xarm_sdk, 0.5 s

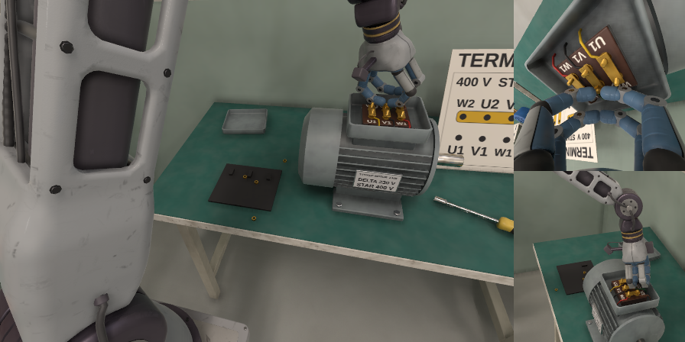R 852 -338 232, 15 -34 -93, 54 81 -21, 5, tips 18 -11 130, 18 10 131, -18 6 130, -18 -6 130. Base. Camera 275 -215 535, 70 23 -68, 25 -96 -7
arm.set_servo_cartesian([851.6, -337.5, 232.4, -167.4, 18.0, 150.1])
arm.set_gripper_position(33)
arm.move_thumb(18.2, -11.3, 130.4)
arm.move_index(18.4, 9.5, 131.0)
arm.move_middle(-18.4, 6.4, 129.5)
arm.move_ring(-18.4, -5.9, 129.5)
base.move(0.0, 0.0, 0.0)

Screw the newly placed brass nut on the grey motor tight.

arm.set_servo_cartesian([846.8, -342.7, 231.4, -167.4, 18.4, 131.1])
arm.set_gripper_position(0)
arm.move_thumb(18.2, -7.4, 128.3)
arm.move_index(18.4, 2.7, 127.7)
arm.move_middle(-18.4, 2.7, 127.6)
arm.move_ring(-18.4, -2.0, 127.6)
base.move(0.1, 0.0, 0.0)
